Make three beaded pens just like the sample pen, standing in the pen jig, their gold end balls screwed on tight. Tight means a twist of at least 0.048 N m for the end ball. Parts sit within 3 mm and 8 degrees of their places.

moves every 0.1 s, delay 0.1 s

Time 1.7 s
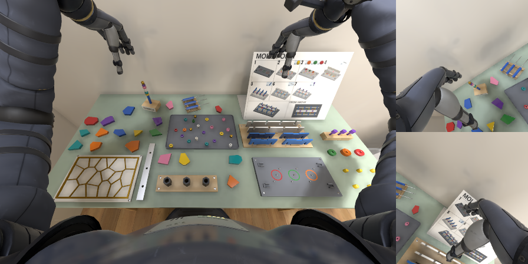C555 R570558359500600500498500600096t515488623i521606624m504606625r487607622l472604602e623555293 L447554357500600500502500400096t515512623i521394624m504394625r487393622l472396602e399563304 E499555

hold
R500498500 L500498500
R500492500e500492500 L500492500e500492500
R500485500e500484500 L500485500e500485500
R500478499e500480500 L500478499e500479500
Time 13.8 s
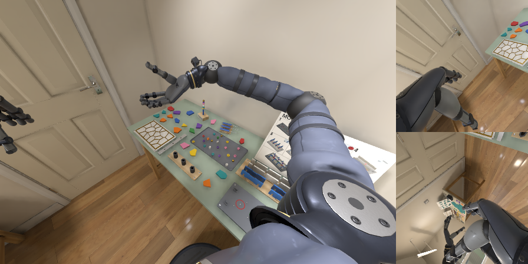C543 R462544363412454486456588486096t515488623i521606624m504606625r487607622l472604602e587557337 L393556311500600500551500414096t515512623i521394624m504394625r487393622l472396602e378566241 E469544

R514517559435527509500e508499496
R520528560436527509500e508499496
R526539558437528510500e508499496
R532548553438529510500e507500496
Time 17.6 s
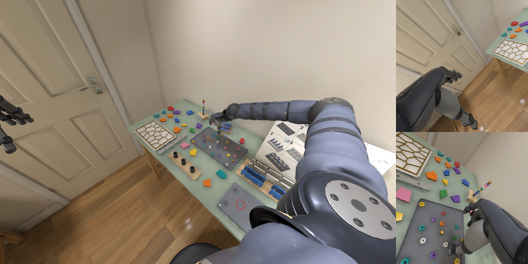C543 R531636403495600508461491592052t515501625i515592626m506543575r490540567l479539560e601559329 L393556311500600500551500414096t515512623i521394624m504394625r487393622l472396602e378565241 E469544

R517511512509514506500t500511500i500488500
R516510512509515506500t500512500i500488500
R516510512509515506500t500510500i500488500
R517511512509514506500t500509500i500488500
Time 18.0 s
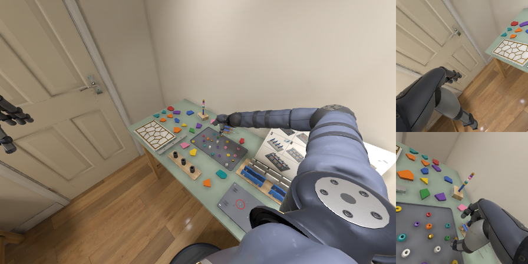C543 R538640408490597522483476596030t515515625i515576626m506543575r490540567l479539560e602564327 L393556311500600500551500414096t515512623i521394624m504394625r487393622l472396602e378565241 E469544

R517511512510514506500t500509500i500490500
R516512512510515506500t500510500i500494500
R515512512509515506500t500503499i500495499l500500499
R514512512509515506500t501516496i502482495m500500498r500500497l500500498
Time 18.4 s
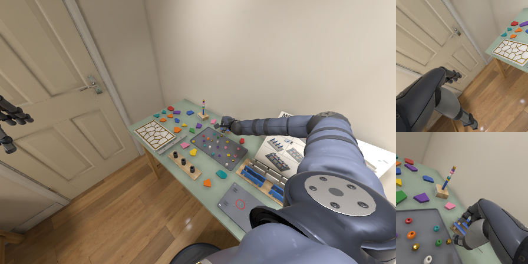C543 R545645414488592538506463593014t515526625i516566626m506543574r490540567l479539560e601569327 L393556311500600500551500414096t515512623i521394624m504394625r487393622l472396602e378565241 E469544

R514512512509515506500t500504499i500496499m500500499r500500499l500499500
R513513511509514506500t501514496i502489496m500500498r500500498l500500499
R511513509509513505500t499495502i498510503m500500501r500500501l500500501
R508511507507510504500e487511505
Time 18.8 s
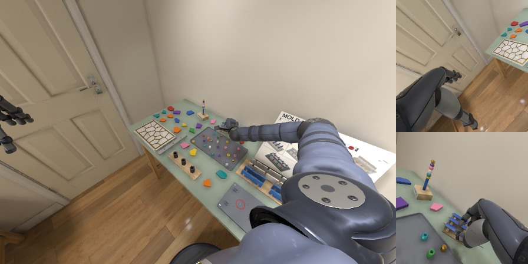C543 R551650419490585552528453583000t516537622i517553622m506543573r490540565l479539559e596577328 L393556311500600500551500414096t515512623i521394624m504394625r487393622l472396602e378565241 E469544

hold
R501501501
Ri500501500
hold
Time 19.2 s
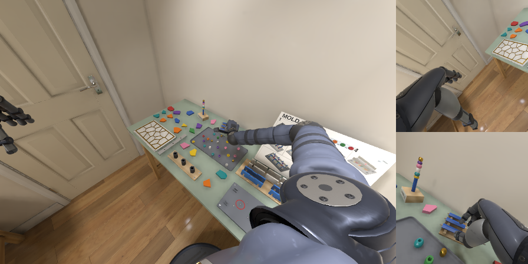C543 R553653421491582556535450579010t515529625i515564626m506543574r490540566l479539560e594578329 L394557311500600500551500414096t515512623i521394624m504394625r487393622l472396602e378566241 E469544

R501502502
R502507505
R502511506499501500500
R502512506
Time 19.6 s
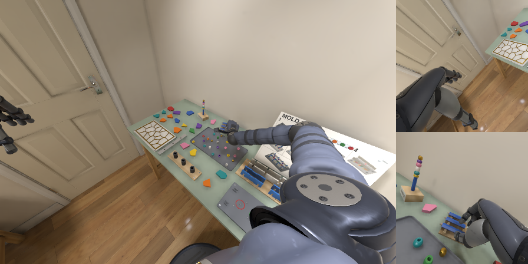C543 R554655423491583556535450579010t515529625i515564626m506543574r490540566l479539560e593580330 L393557311500600500551500414096t515512623i521394624m504394625r487393622l472396602e378566241 E469544

R503512506
R503511506
R502508504
hold
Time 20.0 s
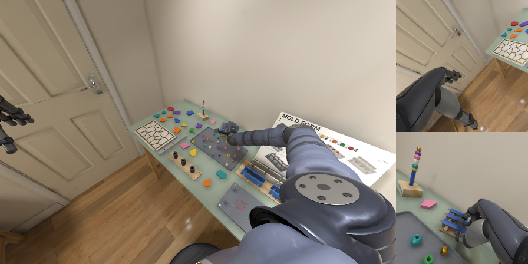C543 R554660425491583555535451579010t515529625i515564626m506543574r490540566l479539560e590583330 L393557311500600500551500414096t515512623i521394624m504394625r487393622l472396602e378566241 E469544

hold
hold
Rt500504500i500496500
Rt500506500i501494500
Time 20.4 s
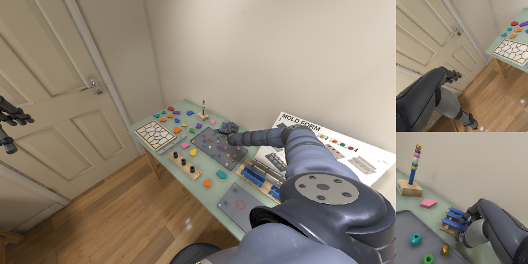C543 R555660425491583555535450579009t515530625i515563626m506543574r490540566l479539560e590583330 L393557311500600500551500414096t515512623i521394624m504394625r487393622l472396602e378566241 E469544

Ri501494500
Rt500501500i501494500
Rt500502499i500497499
Rt501507498i501494498m500500499r500500499l500500499
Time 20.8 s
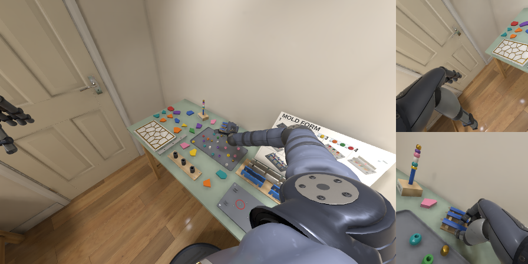C543 R555660425491583556535450579003t515533625i516558626m506543574r490540566l479539560e590583330 L393557311500600500551500414096t515512623i521394624m504394625r487393622l472396602e378566241 E469544

Rt501512496i501490496m500500497r500500497l500500497
Rt501514495i502488495l501500497
Rt501513496m500500497r500500497
Ri502488495m500500497r500500497l501501498
